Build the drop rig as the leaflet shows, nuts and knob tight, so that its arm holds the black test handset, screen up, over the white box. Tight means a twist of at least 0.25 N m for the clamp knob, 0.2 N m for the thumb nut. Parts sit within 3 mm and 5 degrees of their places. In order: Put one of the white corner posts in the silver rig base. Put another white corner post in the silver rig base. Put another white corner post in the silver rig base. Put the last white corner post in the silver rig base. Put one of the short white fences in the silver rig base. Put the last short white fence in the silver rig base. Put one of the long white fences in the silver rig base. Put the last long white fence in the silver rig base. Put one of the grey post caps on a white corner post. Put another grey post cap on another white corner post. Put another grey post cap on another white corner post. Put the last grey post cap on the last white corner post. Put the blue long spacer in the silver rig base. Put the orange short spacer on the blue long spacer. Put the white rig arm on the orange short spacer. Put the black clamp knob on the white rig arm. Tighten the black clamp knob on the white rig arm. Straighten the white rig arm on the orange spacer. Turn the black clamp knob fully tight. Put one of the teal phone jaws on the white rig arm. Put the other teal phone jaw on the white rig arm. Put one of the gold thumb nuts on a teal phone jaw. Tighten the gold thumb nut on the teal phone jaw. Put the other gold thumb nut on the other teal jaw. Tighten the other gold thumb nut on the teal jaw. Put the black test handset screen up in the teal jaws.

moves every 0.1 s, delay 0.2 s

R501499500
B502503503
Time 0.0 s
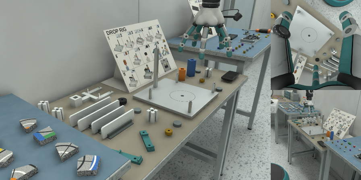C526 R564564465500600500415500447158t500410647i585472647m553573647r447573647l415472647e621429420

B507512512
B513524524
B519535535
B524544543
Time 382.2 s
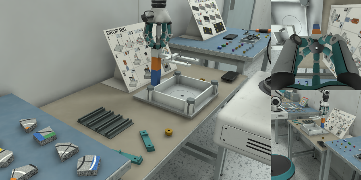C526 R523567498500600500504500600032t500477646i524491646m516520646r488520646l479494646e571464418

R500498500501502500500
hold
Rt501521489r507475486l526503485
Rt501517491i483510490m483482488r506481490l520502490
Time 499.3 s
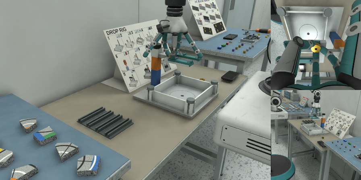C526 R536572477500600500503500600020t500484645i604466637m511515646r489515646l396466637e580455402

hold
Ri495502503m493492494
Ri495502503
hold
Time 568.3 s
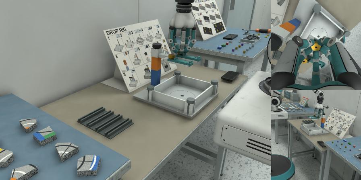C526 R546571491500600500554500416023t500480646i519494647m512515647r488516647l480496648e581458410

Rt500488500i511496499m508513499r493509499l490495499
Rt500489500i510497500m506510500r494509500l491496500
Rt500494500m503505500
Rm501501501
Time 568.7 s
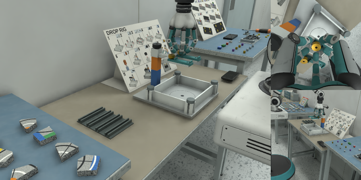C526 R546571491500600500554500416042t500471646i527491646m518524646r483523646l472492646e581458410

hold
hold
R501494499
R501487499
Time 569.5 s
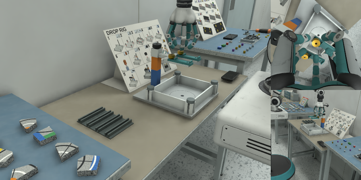C526 R546565491500600500554500416055t500465646i534489646m521529647r479529646l466489647e582457408

R501499500500464500500
R501499499500454500500
R501499499500449500500
R501500499500448500500
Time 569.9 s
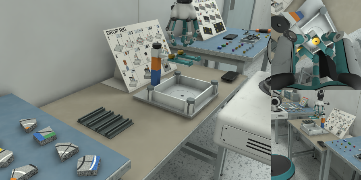C526 R546563491500600500583500445055t500465646i534489646m521529647r479529646l466489647e583456406

R501500500500448500500
R501500500500449500500
R501499500500449500500
R501499499500448500500
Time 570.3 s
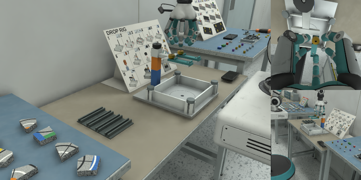C526 R546563491500600500598500519055t500465646i534489646m521529647r479529646l466489647e583456406

R501499499500448500500
R501499499500448500500
R501499499500449500500
R501499500500449500500
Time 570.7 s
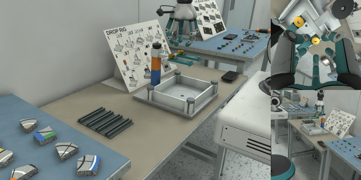C526 R547563491500600500556500583055t500465646i534489646m521529647r479529646l466489647e583456406

R501499500500448500500
R500499500500448500500
R500499499500449500500
R501499499500449500500
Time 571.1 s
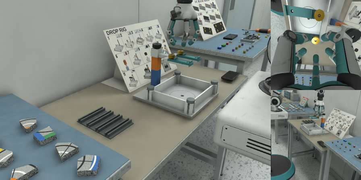C526 R547563491500600500482500598055t500465646i534489646m521529647r479529646l466489647e583456406

R501499499500448500500
R501499499500448500500
R501499499500448500500
R501499499500448500500
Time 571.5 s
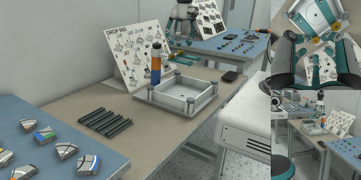C526 R546562491500600500418500557055t500465646i534489646m521529647r479529646l466489647e583456406

R501499499501449500500
R501499500501449500500
R501499500500448500500
R501499500500450499500
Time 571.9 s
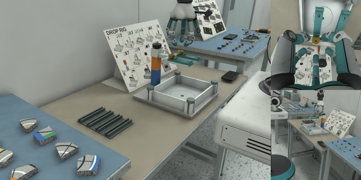C526 R547562491500600500401500484055t500465646i534489646m521529647r479529646l466489647e583456406

R500500500500459500500
R500500499500471500500
R501499499500484500500
hold
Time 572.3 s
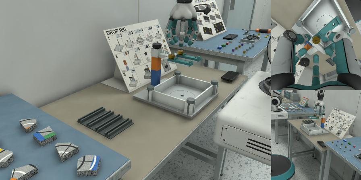C526 R546563491500600500433500426055t500465646i534489646m521529647r479529646l466489647e583456406

R501499500
hold
Rt500499501
Rt500492503i511497503m505506502r495506503l489496503
Rt500478505i537488504m515521505r485520505l463488504
Rt500461503i560481495m523531503r477531503l440480494
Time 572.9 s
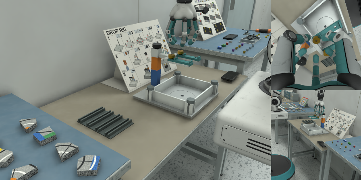C526 R546562491500600500440500420055t500464646i534489646m521529647r479529646l466489647e583456406

Rt500458499i564479482m527537498r473537498l436479481
Rt500468495i546485479r480527495l454485479
Rt500483496m511515496
Rt500492497i510497491m504506497l490497492
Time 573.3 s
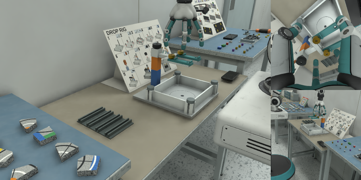C526 R546562491500600500440500420127t500428651i588472646m542557651r458558651l413472646e583456406

Rl497499497
Rt500499500i502499498
Rt500506500m499499500r501499500
Rt500511500m497496500r503496500
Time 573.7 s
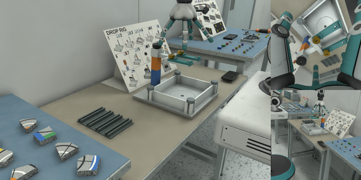C526 R546562491500600500440500420158t500410646i611464630m553572647r447572647l389464631e583456406

Rt500512500m495493500r505493500
Rt500510500m494492500r506492500
Rt500507500m494492500r507491500
Rt500505500m494492500r507491500
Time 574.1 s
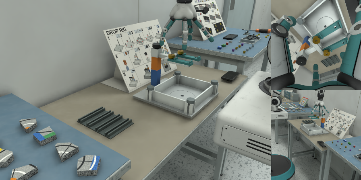C526 R546562491500600500440500420147t500421647i613463629m549567647r451567647l390464632e583456406

Rt500504500m494491500r507491500
Rt500504500m494491500r507491500
Rt500506500m493491500r507491500
Rt500507500m493491500r507491500
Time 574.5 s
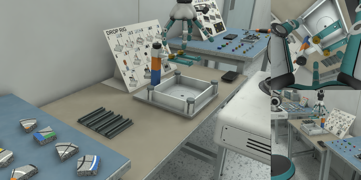C526 R546562491500600500440500420125t500428647i613463629m541557647r459556647l390464632e583456406

Rt500507500m493491500r507491500
Rt500508500m493491500r507490500
Rt500508500m493491500r507490500
Rt500508500m493490500r507490500
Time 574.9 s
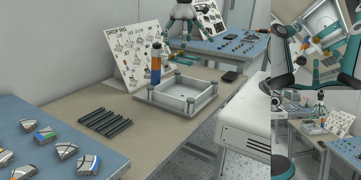C526 R546562491500600500440500420102t500436647i613463629m533546647r467545647l390464632e583456406

Rt500508500m493490500r507490500
Rt500509500m493490500r507490500
Rt500510500m493490500r507491500
Rt500511500m497495500r503495500
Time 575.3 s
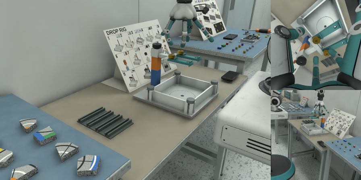C526 R546562491500600500440500420076t500446647i613463629m525535647r476534647l390464632e583456406

Rt500511500m497495500r503496500
Rt500511500
Rt500503499m498498499r501498499
Rt500506498i498501502m495494498r504495498l498499498
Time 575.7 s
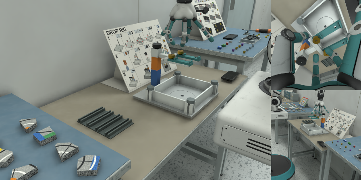C526 R546562491500600500440500420056t500460647i613463629m520528647r481527647l390464632e583456406

Rt500502500i499500500m499499500r500500499l497499497
Rt500504500i500500499r499501500
Rt500500501i501500499r499502501
R501502499t500504498i499500501m498497498r502497499l498499498
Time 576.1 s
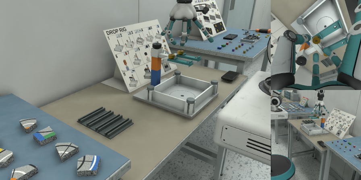C526 R546562491500600500440500420047t500466646i611464630m518524646r482525646l390464632e583456406

R500505498t500500501i501500500m501501500r500500501l497499497
R500509498t500501500l496499496
R500512499t500500501
R501512499r499501500
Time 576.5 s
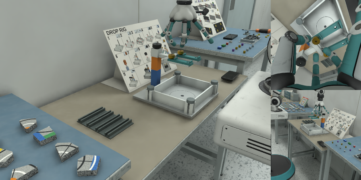C526 R546564491500600500440500420046t500467646i613463629m518524646r482524646l390464632e582456407

R501511499
R501510499
R501508499
R502505499
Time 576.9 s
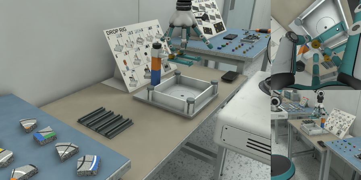C526 R546570491500600500440500420048t500468646i613463629m519526647r481526647l389464631e581457409

R502503499
hold
hold
hold
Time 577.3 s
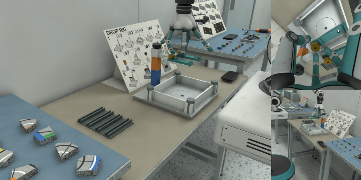C526 R547572490500600500440500420048t500468646i613463629m519526647r481526647l389464631e581458410

Rt500503500m498497500r502497500l498499498
Rt500507500m496494500r504494500
Rt500510500m494492500r506492500
Rt500511500m493491500r507491500
Rt500511500m493490500r507490500
Rt500503499m498498499r501498499
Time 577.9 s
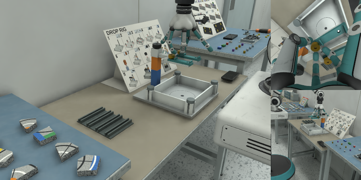C526 R547572490500600500440500420033t500476647i613463629m515520647r485520647l389464631e581458410

Rt500507495i498500502m496495496r503495496l501500500
Rt500514490i495501504m493491492r507490491l503501503
Rt500520488i493502506m491487490r510486490l506502505
Rt500518489i494502505l506502505
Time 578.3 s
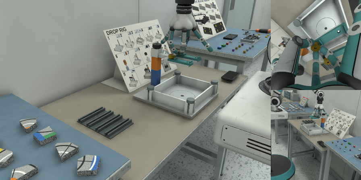C526 R547572490500600500440500420021t500481646i612464630m510514645r489515646l390464632e581458410

Rt500518489i494502505m492488492l506502505
Ri494502505l506502504
Ri494502505l504501503
Ri494502504r508487492
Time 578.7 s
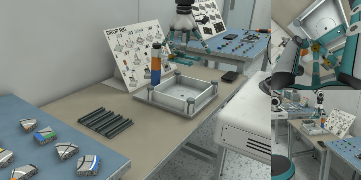C526 R547572490500600500440500420019t500482645i605466636m509514644r490515645l397466638e581458410

Ri497501502
hold
Ri498501501
hold
hold
Ri497501502
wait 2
